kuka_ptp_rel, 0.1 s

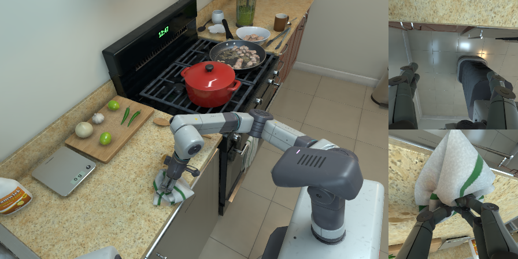R joints 91 29 -57 99 -110 92 132, 613 -12 935, 31 30 -90, -35 92 18, 0, tips 0 -1 145, 12 11 144, -12 7 149. L joints 158 73 -105 110 -64 115 -49, 428 332 1095, 0 0 -100, 0 -100 0, 126, tips 0 75 145, 12 -74 147, -12 -74 147. Torso joints 122. Camera 240 319 1732, 39 -56 -73, -86 -51 -6

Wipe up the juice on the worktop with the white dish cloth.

R: PTP_REL {A1 0.20, A2 -0.21, A3 0.10, A4 -2.95, A5 -0.03, A6 -0.62, A7 -2.61}
R: SET_thumb({thumb_x 0.0, thumb_y -1.0, thumb_z 1.0})
L: PTP_REL {A1 -0.03, A2 0.07, A3 -0.02, A4 -0.04, A5 -0.06, A6 0.00, A7 -0.12}
